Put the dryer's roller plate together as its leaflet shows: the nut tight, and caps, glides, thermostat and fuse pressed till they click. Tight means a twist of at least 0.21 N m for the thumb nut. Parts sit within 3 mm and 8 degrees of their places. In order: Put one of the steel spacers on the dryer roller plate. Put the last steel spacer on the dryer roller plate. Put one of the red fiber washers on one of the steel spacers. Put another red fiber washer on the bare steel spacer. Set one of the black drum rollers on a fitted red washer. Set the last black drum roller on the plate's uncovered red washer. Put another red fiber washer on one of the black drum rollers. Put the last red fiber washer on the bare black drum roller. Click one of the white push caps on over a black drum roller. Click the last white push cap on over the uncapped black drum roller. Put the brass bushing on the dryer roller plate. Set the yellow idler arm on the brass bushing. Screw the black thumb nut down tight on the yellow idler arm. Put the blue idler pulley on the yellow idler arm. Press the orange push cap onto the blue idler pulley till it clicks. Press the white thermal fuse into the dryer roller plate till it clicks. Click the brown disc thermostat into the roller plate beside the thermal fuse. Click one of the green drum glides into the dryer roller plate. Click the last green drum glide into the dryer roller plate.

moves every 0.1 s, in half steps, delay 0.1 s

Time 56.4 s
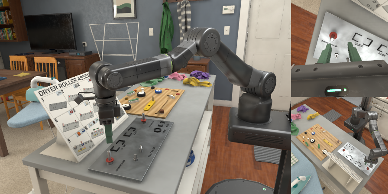C519 R465599421500600500486500599041e551522455

B500511500
hold
hold
hold
hold
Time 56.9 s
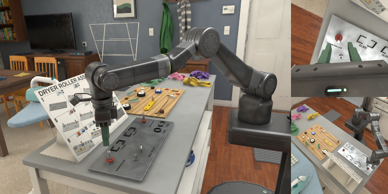C519 R463599418500600500486500599041e549521449

R509498529500496500535
R518496563500492500500
R522494586500488500500
R525498598500486500500
R526498604500484500500
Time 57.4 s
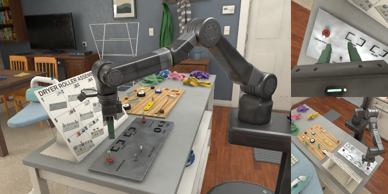C519 R467599432500600500478500598046e551514455

R528496606500484500500
R530498606500484500500
R528498608500484500500
R528498610502486500500
R528500610502486500500
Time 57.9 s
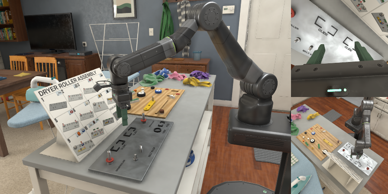C519 R474599461500600500464500593076e556501471

R528498608500484500500
R528498606500484500500
R530498606502484500500
R530498608502484500500
R530496608500486500500
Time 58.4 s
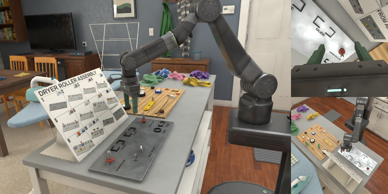C519 R481599491500600500450500587076e560493485

R528496608500486500500
R528498606502484500500
R526500606502484500500
R520500607500482500500
R508500606500482500500
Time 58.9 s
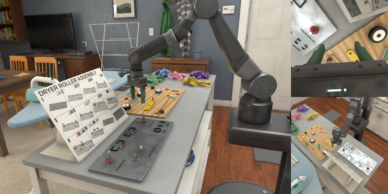C519 R488599521500600500437500578076e563490499

R475500595502488500500
R441502580
R421510559
R419522542
R444540523
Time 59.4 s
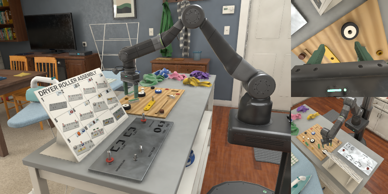C519 R475601543500600500432500573076e554500511

R473552509
R490534501
hold
hold
R500516500
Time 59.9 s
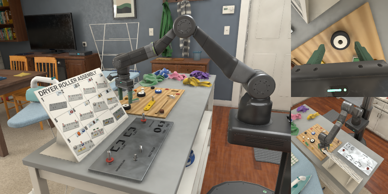C519 R469609545500600500432500573076e545509513

R498534502
R500538502
R502530502
R502524500
R502516500
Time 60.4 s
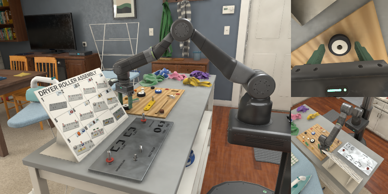C519 R468618545500600500432500573076e543513514

R502508500
hold
hold
R502498500498500500460
R502498500498500500460
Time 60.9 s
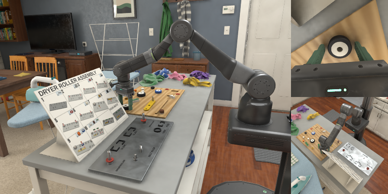C519 R468620545500600500432500573076e542514514

R502498500500500502460
hold
R502498500500500500460
R502498500500500500490
R502498500500500500490
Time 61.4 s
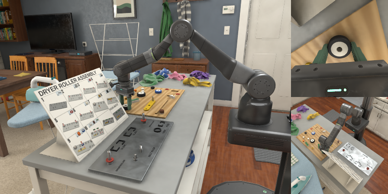C519 R468620545499600500432500573056e542514514

R502498500500500500490
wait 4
R502470500
R504438500
R520414494
R539412484
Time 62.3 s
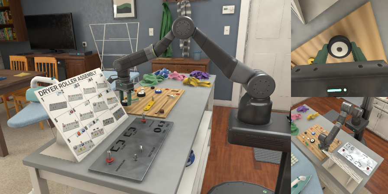C519 R469611545499600500432500573056e544511514

R571434467
R594466449500502500500
R579488422500506500500
R547496399500512498500
R511500384500516498500
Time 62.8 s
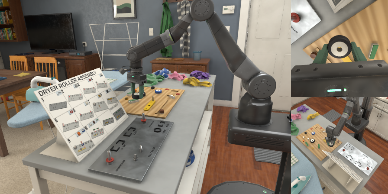C519 R487599530499600500434499576056e561492506

R487500379500516498500
R475500378498518500500
R473500380498518500500
R475498380498518500500
R475496378498518500500
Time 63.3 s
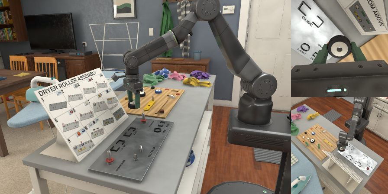C519 R482600497500600500448500585056e561492491

R475498378500516500500
R475498380500516502500
R475498380498518502500
R477496382498518500500
R475498382498518500500
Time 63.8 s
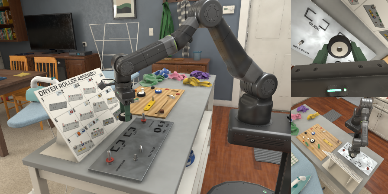C519 R475599463500600501463499593056e558498474

R473500380498518500500
R473500380500516500500
R475500382500516502500
R478500390498518502500
R481504403498516500500
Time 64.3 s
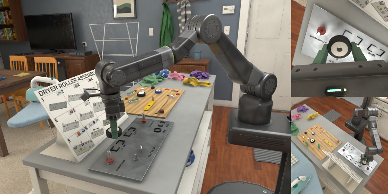C519 R467600429500600501480499598056e552511457

R488522435498510500500
R495534468
R499522490
hold
hold
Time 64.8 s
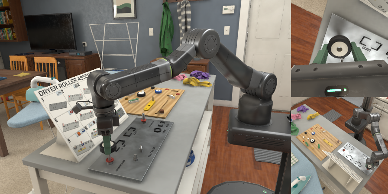C519 R464605417500600500486500599056e548522449

R502498502
R504502502
R504506502
R504508502
R502510502
R502508500
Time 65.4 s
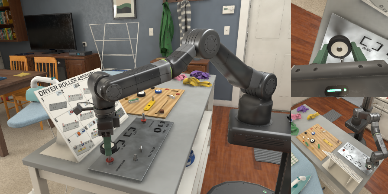C519 R465607417500600500486500599056e548523448

R502508500
R502508502
R502510502
R502508502
R504508500
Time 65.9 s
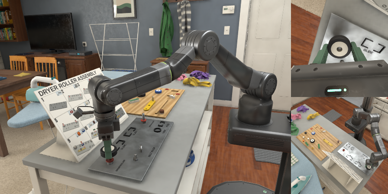C519 R465610417500600500486500599056e548524448

R502508500
R502508500
R502508502
R502508502
R502508502
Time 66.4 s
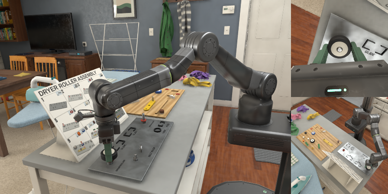C519 R465613417500600500486500599056e547525448

R504508500
R504506500500500500515
hold
hold
hold
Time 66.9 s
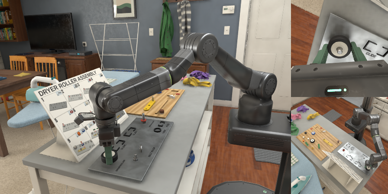C519 R465615417500600500486500599056e547526447

hold
hold
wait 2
R502462504
R503428512500500500505
R508420545
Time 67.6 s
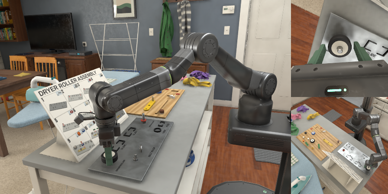C519 R465613417500600500486500599071e547525448

R514436583
R518460611
R520486625
R520498629
R520498629
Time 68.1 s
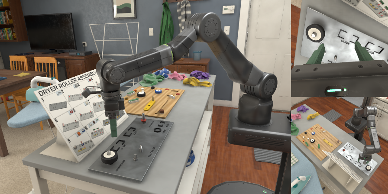C519 R468599440500600500486500599076e552508462

R520496629
R518496629
R518496629
R520496627
R520498629
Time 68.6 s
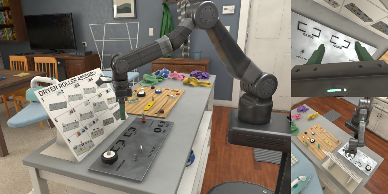C519 R473599476500600500486500599076e555499479

R522498631
R520500631
R520500629
R518498627
R520496627
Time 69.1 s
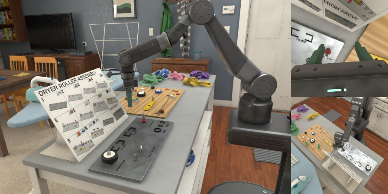C519 R478599512500600500486500599076e557495496

R520496629
R520498629
R518498629
R518500629
R518500629
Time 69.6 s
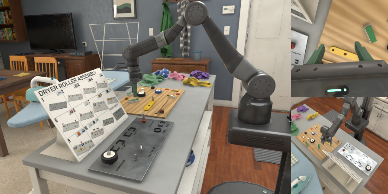C519 R482599547500600500486500599076e557497514

R518500629
R520500627
R519502625
R519510619
R516522607
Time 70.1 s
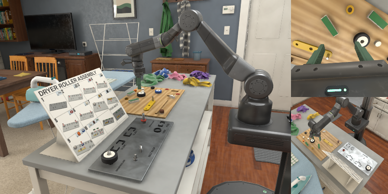C519 R487599583500600499486501599076e556505532

R511542573
R505554536
R503536510
R502510502
hold
